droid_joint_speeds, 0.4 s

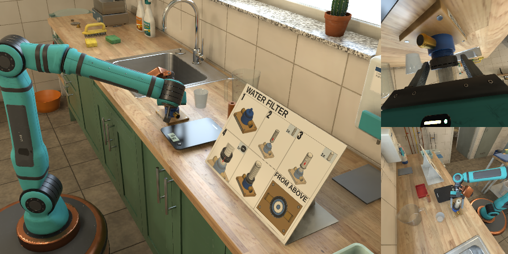R joints 33 -3 112 56 82 -108, 608 -136 65, 40 72 -57, -88 48 -1, 76. Base. Camera -83 -1381 771, 46 73 -50, 85 -53 0

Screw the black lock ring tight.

[-0.05, 0.19, -0.21, -0.21, 0.48, -0.36, 0.31, 0.000, 0.000, 0.000]
